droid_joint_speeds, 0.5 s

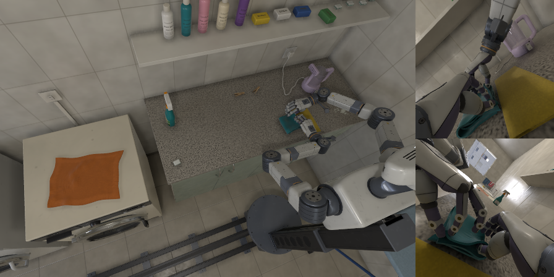R joints 74 40 -95 65 -25 57 83, 597 -135 36, 1 43 -90, 2 90 43, 26, tips 15 27 124, 21 67 125, 4 68 125, -13 68 122, -28 70 109. L joints 50 -3 -90 92 -21 -92 88, 516 -160 37, 56 -3 -83, -82 4 -56, 22, tips 25 -35 126, 20 -52 124, 4 -93 126, -12 -94 122, -28 -95 107. Torso joints 754. Base. Camera 123 729 1196, 37 -23 -90, -34 -94 10

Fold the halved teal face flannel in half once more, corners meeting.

[0.01, 0.01, 0.00, 0.00, 0.00, 0.01, 0.01, 0.14, 0.003, -0.070, -0.006, 0.000, 0.044, 0.000, 0.000, 0.044, 0.000, 0.000, 0.044, 0.001, 0.000, 0.038, 0.000, 0.00, 0.00, 0.00, -0.01, 0.00, 0.00, 0.00, 0.93, 0.000, 0.000, 0.000, 0.000, 0.000, 0.000, 0.000, 0.000, 0.000, 0.000, 0.000, 0.000, 0.000, 0.000, 0.000, 0.000, 0.000, 0.000, 0.000]
